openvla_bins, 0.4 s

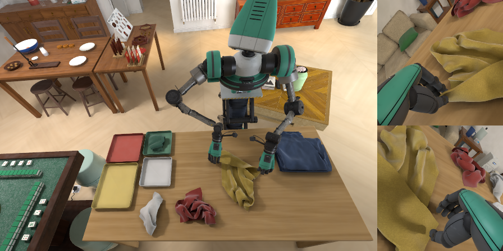R 188 212 1184, 10 59 80, -24 80 -56, 36, tips 15 21 124, 21 72 125, 4 72 125, -12 73 122, -28 75 109. L 422 261 1076, 10 61 79, 35 -76 55, 0, tips 17 -38 125, 24 -50 126, 4 -51 126, -13 -47 122, -28 -48 110. Base. Camera 1108, -9 -61 -79

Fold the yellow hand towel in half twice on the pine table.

128 135 135 129 130 130 93 128 128 128 128 128 128 128 128 128 128 128 128 128 128 128 128 128 128 128 128 128 0 128 128 128 128 128 128 128 128 128 128 128 128 128 128 128 128 128 128
